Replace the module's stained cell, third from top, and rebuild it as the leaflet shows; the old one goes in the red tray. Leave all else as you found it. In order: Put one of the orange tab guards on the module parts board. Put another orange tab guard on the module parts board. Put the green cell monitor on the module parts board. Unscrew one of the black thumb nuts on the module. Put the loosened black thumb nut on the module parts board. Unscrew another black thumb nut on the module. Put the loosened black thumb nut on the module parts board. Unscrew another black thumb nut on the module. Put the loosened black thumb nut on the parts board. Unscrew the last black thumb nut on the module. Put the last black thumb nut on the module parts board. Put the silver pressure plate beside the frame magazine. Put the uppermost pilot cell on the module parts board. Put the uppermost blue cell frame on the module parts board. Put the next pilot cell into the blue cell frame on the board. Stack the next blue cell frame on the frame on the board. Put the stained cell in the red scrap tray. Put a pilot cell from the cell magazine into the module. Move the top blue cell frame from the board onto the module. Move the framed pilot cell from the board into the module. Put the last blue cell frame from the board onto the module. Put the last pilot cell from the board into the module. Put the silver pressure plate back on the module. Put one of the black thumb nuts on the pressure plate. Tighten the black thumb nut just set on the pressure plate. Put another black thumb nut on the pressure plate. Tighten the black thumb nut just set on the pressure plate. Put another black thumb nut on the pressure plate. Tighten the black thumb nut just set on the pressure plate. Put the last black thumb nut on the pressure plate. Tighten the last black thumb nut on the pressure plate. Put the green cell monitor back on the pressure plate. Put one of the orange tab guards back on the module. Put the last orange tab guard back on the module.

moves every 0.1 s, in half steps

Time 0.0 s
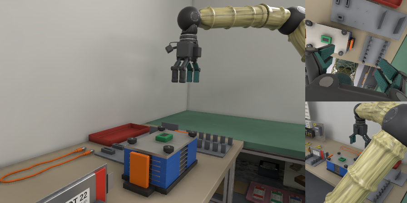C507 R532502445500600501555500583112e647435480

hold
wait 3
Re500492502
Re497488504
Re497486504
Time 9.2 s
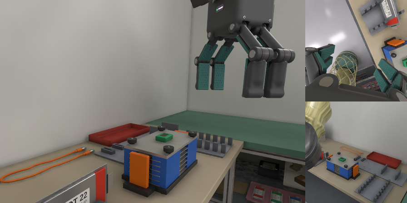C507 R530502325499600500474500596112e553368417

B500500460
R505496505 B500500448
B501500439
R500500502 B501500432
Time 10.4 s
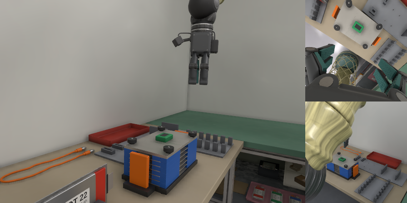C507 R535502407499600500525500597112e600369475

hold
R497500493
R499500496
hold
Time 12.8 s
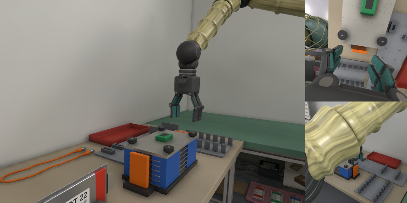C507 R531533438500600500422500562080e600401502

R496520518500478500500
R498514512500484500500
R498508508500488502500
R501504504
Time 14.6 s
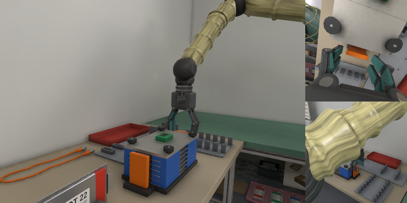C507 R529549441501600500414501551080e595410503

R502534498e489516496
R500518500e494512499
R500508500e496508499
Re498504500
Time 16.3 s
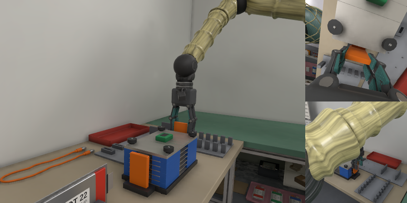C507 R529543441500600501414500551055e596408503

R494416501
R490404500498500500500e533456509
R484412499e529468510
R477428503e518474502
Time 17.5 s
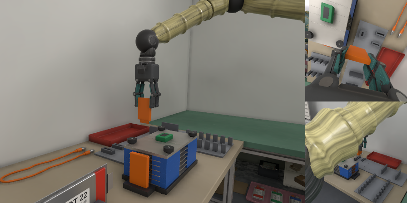C507 R492524447502600500414501552055e589409495

R412554511e447562461
R418560512e447568459
R424558511e453566460
R433552509e459562461
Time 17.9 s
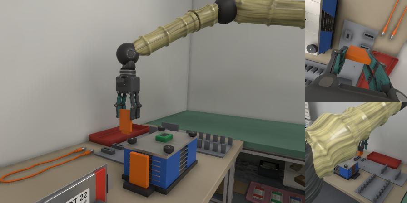C507 R474536449502600500414502552055e577424485

R445542507502502502500e470552467
R458532506
R473520505
R484514501
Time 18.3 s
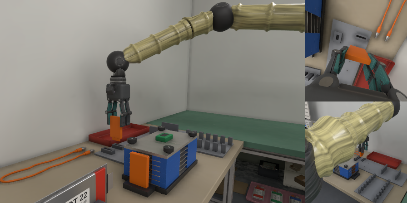C507 R466542450501600500415501552055e571433479

hold
hold
R500500500
hold
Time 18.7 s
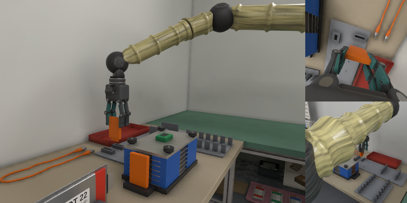C507 R465543450501600500415501552055e571434478

hold
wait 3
R502498500
R504500503
R507500507500500502500
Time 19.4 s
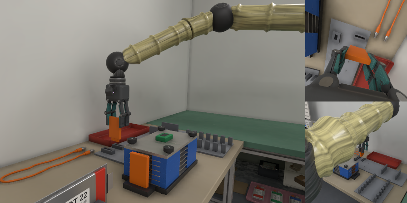C507 R466543450501600500415500552055e571434478

R506502509
R506502509
R507504506
R507504506
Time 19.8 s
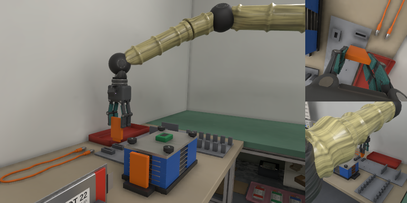C507 R467544453500600500415500552055e572434481

R505504505500502500500
R505506505
R507506506
R505506505
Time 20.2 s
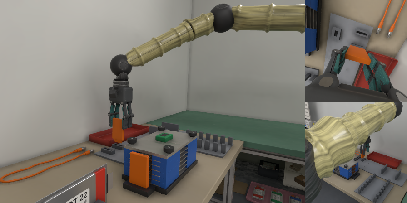C507 R468545454500600500415500553055e573434482

R502508502
R502510500
R500510500
R500510500
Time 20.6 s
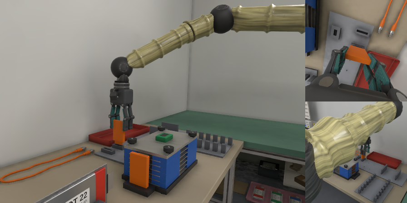C507 R469547454500600500415500553055e572435482

R502510500
R502510498
R500510498
R498510498
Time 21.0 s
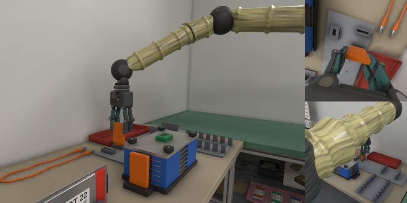C507 R469550455500600500415500553055e572436481

R500510500
R500506500
hold
hold
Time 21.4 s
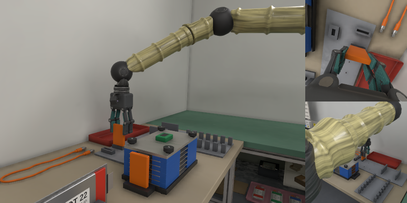C507 R469551455500600500415500553055e572437481

R500500498500500500525
hold
hold
hold
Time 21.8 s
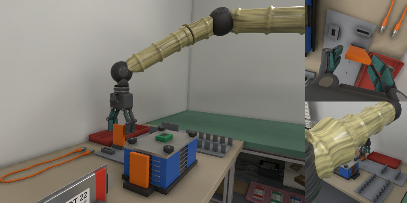C507 R469552454500600500415500553080e572437481

R500494500
R500484500e503494505
R500470500e508488510
R500452498
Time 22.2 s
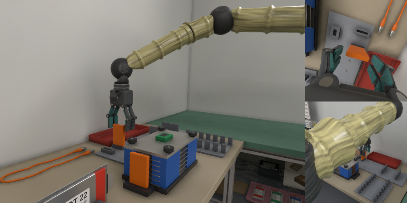C507 R469547454500600500415500553080e573436482

R503446496
R504452489
R508464473500500500500
R511478455
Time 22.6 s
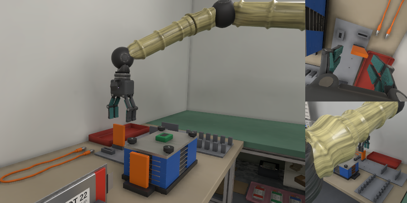C507 R470538452500600500415500553080e574428482

R517484436e497478487
R523488415e494476480
R526486401500498500500e491472474
R529486398e488470467
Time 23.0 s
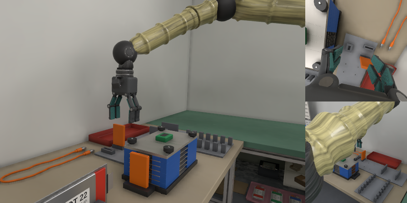C507 R475535431499600500415499552080e573423478

R529490398e485476462
R527494397e484482460
R527496397e484480456
R529498396500498500500e483480452
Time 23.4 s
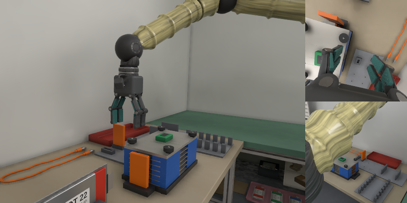C507 R481534409499600500415499552080e569417469

R529498398e483486452
R529498398e482490449
R528502404498498498500
R523504415
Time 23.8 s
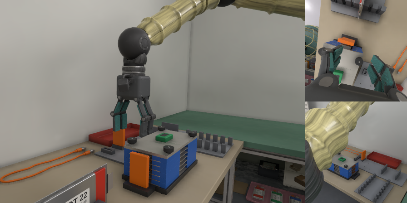C507 R488534388500600500414500551080e565414457

R518508430
R516510444
R512512460e492508480
R507510475
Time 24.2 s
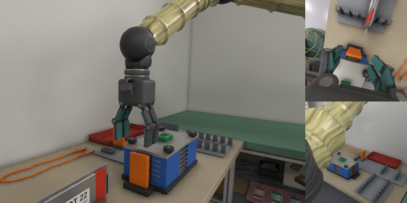C507 R491536377500600500414500551080e563415450

R503508486
hold
hold
hold
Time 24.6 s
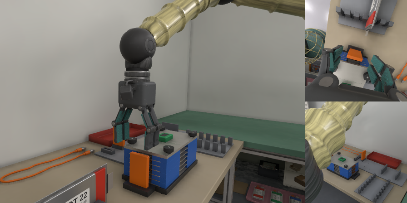C507 R491537375500600500414500551080e562415448

hold
hold
R502510500
R502522500
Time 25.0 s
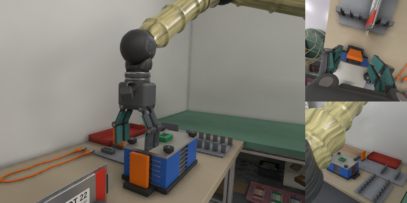C507 R491538375500600500414500551080e562416448

R502538502
R500550502
R500552500e491536496
R500546500e491532494
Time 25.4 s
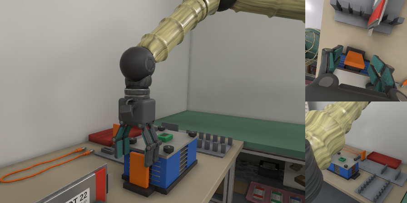C507 R491549376500600500414500551080e560422447

R500532500e495520495
R502520498e496514497
R502508498
hold
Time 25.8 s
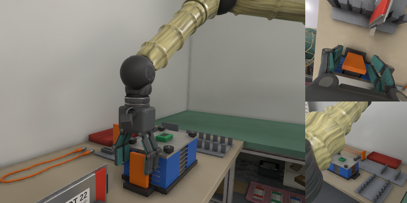C507 R491553376500600500414500551080e559425446

R500500500
R500500500500498500466
hold
hold
hold
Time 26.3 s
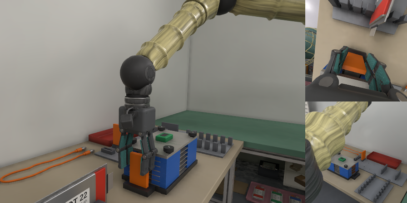C507 R491553376500600500414500550055e559425447

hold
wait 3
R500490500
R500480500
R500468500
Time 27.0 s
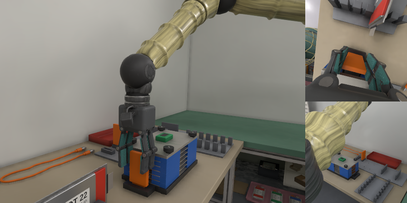C507 R491552376500600500414500550055e560424447

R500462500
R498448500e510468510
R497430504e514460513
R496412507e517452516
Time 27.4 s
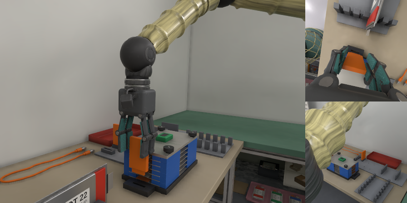C507 R491539376500600500414500550056e562417449

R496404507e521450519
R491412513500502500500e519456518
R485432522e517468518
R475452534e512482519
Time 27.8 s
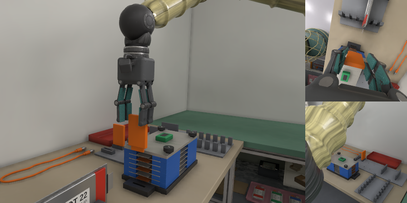C507 R489521379499600500414499551055e566407453

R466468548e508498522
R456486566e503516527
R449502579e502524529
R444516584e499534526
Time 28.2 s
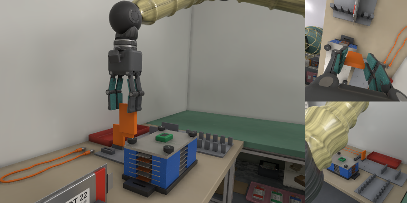C507 R480517393500600500414500551055e567409459

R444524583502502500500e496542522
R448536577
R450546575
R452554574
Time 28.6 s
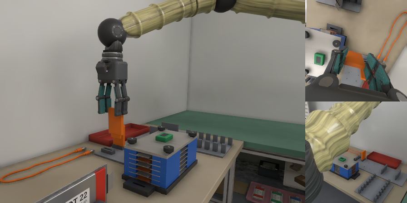C507 R468525411501600500414501552055e566420462

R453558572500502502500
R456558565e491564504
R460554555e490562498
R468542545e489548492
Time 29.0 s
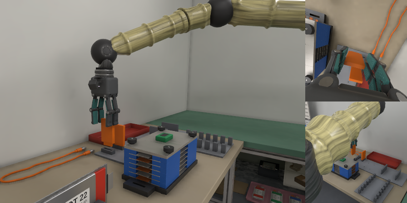C507 R458537425501600499415501552055e563434462

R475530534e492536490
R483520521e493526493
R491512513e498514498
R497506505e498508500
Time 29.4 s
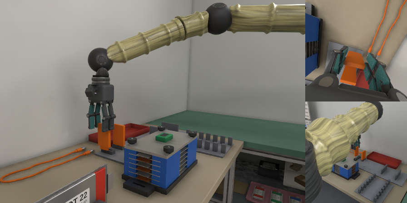C507 R454542431500600500415500552055e562440461

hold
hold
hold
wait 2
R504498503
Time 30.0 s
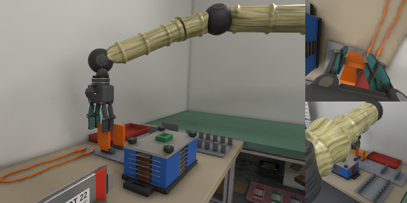C507 R454543431500600500415500552055e562441461

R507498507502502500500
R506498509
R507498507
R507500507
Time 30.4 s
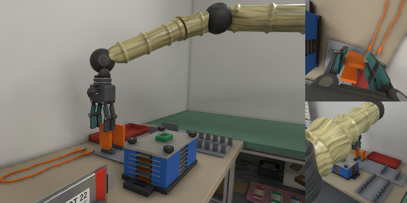C507 R455542433500600501415500553055e563439463

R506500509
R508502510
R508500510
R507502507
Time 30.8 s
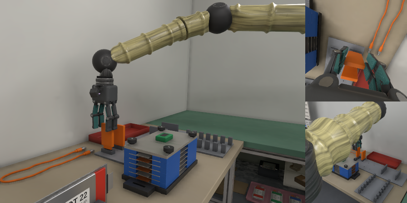C507 R457543435500600501415499553055e564438465

R503506505
R502510500
R500510500
R500510500
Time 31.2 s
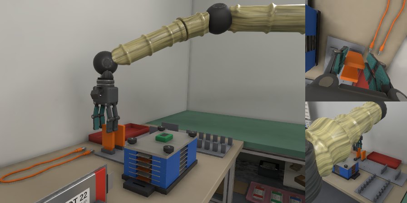C507 R457545436500600501415499553055e564439465

R500510500
R500510498
R500508498
hold
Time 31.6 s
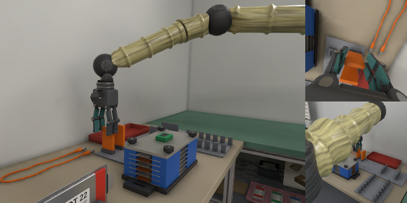C507 R457547436500600501415499553055e563440465

hold
R500502500498500500525
hold
hold
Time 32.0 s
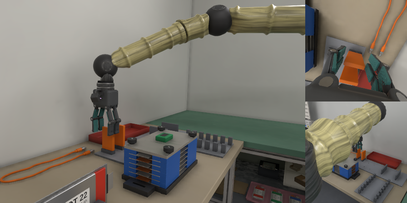C507 R457547436500600500415500553078e563441465

hold
R502494498
R500486500
R500476500
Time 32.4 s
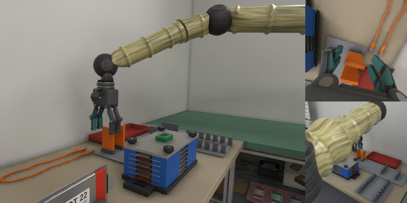C507 R457546436500600500415500553080e564440465

R500464500e505480507
R502456498e506476509
R511462494e508472512
R525470487e512466519
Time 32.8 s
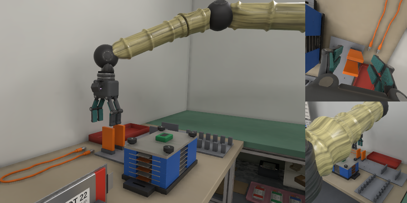C507 R457538436499600500415500553080e565434467

R546476477e521456529
R564482466500500500474
R580488457
R587490454500498498500e527448528
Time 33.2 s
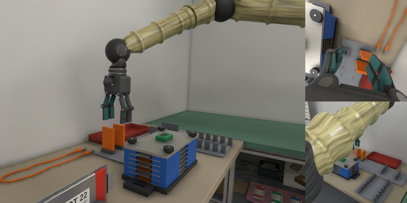C507 R471534429499600500415499553060e570423473

R589494453e526452524
R591496453e523456519
R591496453498498498500e522458515
R590496451e518462510
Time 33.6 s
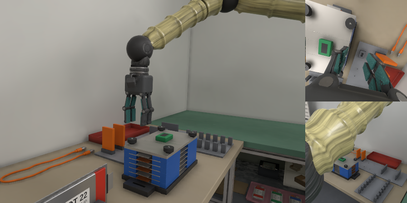C507 R491533419499600501415499552054e575413478

R582498458e515466505
R571500463e512470500
R555498470e508478500
R541498478e506484499
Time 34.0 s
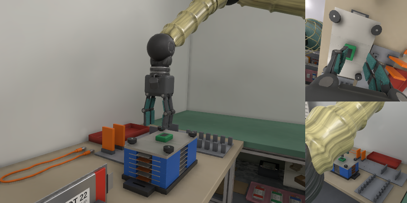C507 R506532411499600501414499552054e578405478

R528500485e504492501
R516500491
R507500495
hold
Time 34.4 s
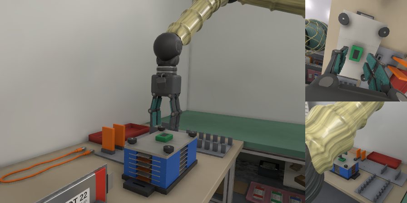C507 R510532408499600500414499552054e579404478

R500500500500498500500
hold
hold
R500508500
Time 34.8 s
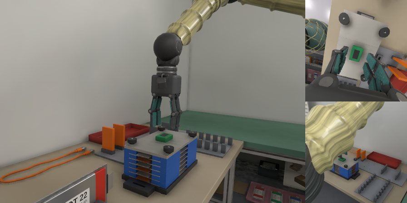C507 R510532408499600500414499551054e579404478

R500520500500500498500
R500534500
R500540500
R500532500
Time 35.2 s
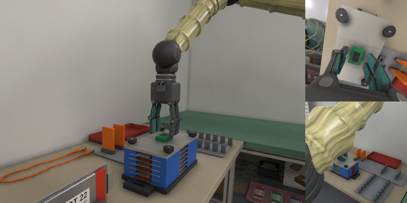C507 R510539409501600500414500551054e576408476

R500518498
hold
hold
R500500500500500500478
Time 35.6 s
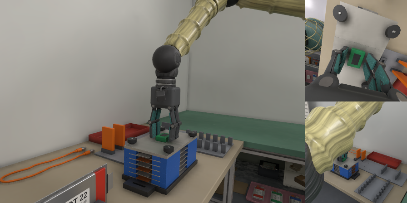C507 R510541408500600500414500551054e576409476

hold
hold
hold
hold
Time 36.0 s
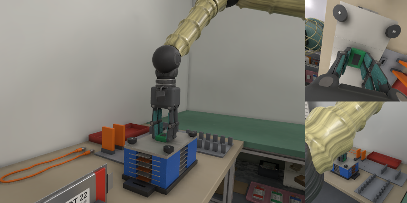C507 R510542408501600500414500551037e576409476

R500500500500500500492
hold
hold
R500490500e504502509
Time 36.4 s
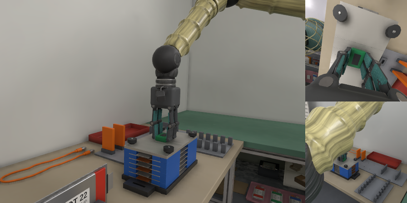C507 R510541408501600500414500551037e576409476

R498478500e508494510
R489470506
R475462513
R450462526
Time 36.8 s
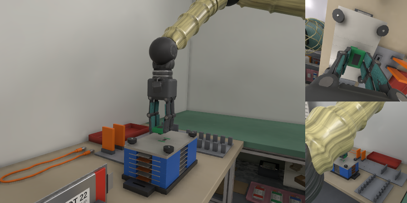C507 R508535410500600500414500551037e577407478

R429464539500502500500e500514510
R421472545
R424482544500502502500
R436496534500502502500
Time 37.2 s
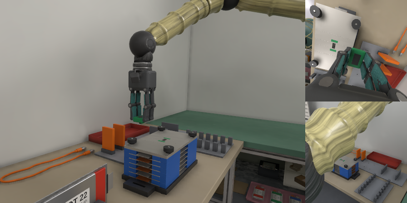C507 R490529420501600500415501552037e576411479

R448512526
R463542519e483542492
R474566515502502502500e481550492
R481582512e480556490
